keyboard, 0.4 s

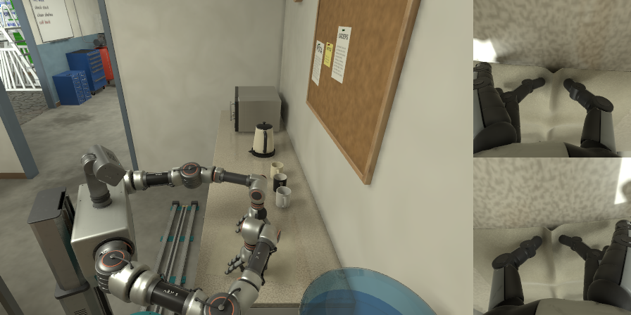R 57 961 778, 0 100 0, -99 0 15, 26, tips 0 -25 142, 23 97 134, 0 18 143, -23 93 137. L 94 960 1019, 0 100 0, 99 0 -15, 29, tips 0 28 143, 23 -95 136, 0 -19 143, -23 -92 138. Base. Camera 1877, 0 48 88, 100 0 0

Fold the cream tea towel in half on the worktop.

R> z12 thumb 0 4 0 middle 0 -6 0 ring 0 -1 0 L> a1 f1 z4 thumb 0 1 2 index 0 -10 -9 middle 0 -5 2 ring 0 -11 -9
